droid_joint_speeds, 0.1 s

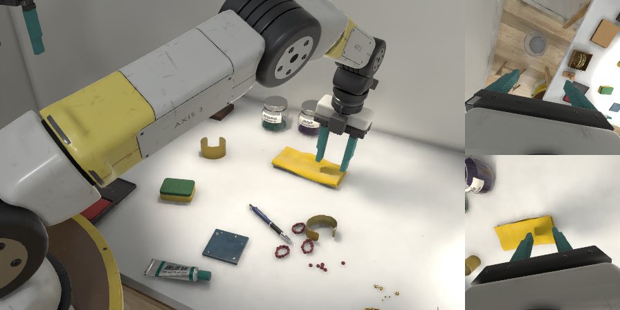R joints 23 65 14 53 -19 62 -5, 751 -343 805, 1 8 -100, -7 -99 -8, 48. L joints 13 19 -8 101 -7 57 -8, 539 350 1023, 0 0 -100, 17 -99 0, 110. Camera -65 -533 1402, 71 39 -58, 48 -88 0

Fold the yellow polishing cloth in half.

[0.10, 0.10, 0.06, -0.19, 0.07, 0.12, -0.18, 0.59, 0.00, 0.00, 0.00, 0.00, 0.00, 0.00, 0.00, 0.00]
